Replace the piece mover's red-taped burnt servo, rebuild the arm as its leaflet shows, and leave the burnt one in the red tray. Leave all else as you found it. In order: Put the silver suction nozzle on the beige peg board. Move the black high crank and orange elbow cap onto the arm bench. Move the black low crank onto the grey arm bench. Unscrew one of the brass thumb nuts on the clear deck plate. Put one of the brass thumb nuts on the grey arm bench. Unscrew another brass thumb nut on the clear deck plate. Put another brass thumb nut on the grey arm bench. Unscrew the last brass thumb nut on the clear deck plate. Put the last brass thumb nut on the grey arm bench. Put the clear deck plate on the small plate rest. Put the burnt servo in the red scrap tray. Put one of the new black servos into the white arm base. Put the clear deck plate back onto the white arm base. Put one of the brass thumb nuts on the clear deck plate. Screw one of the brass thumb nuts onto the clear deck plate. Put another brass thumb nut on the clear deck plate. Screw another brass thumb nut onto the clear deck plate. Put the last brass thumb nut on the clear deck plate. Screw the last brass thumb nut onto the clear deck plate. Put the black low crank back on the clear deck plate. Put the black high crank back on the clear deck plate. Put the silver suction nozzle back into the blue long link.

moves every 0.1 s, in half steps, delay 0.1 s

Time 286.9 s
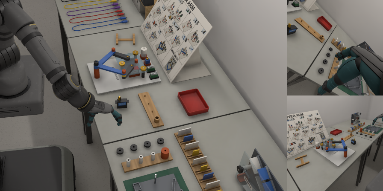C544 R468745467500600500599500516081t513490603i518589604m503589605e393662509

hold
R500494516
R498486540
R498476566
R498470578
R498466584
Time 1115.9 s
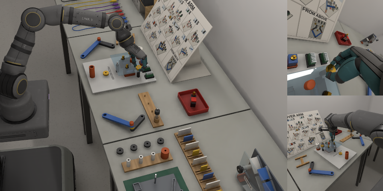C544 R498765564501600501581500441018t513523604i518555605m503552605e397710564

R500500500500562500500
R500500498500550500500
hold
hold
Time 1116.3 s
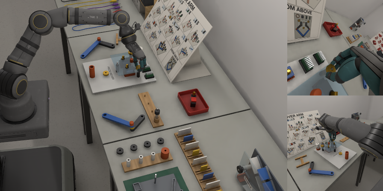C544 R498765564501600500558500419018t513523604i518555605m503552605e401718570

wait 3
Rt501508498i500495498m500497499
Rt500501500i500499500m500499500
Rt500499500i500501500m500501500
Rt500498500i500502500m500502500
Rt500498500i500502500m500503500
Rt500498500i500503500m500503500
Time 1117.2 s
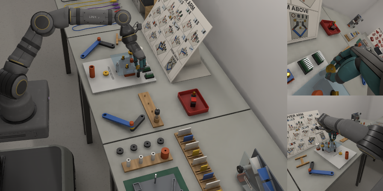C544 R498765564501600500555500417022t513521605i518557605m503554605e403720571

Rt500494500i500507500m500509500
Rt500495500i500506500
hold
hold
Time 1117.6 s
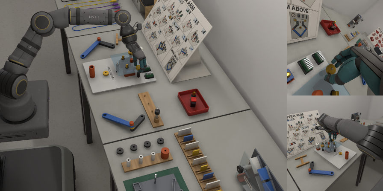C544 R498765564501600500555500417035t513516605i518563605m503562605e403720571

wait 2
R500496498
R500486498
R500480500500492500500
R502476500500476500500
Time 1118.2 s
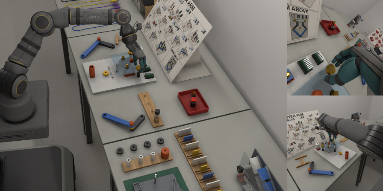C544 R497764564501600500556500417036t513515605i518563605m503563605e403719570

R502482500500452500500
R500488500500426500500
R500494500500408500500
R500498500500396500500
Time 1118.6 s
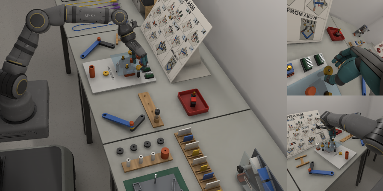C544 R498762564501600500575500433036t513515605i518563605m503563605e400715568

R500500500500392500500
R500500500500392500500
R500498498500390498500
R500496498500390498500
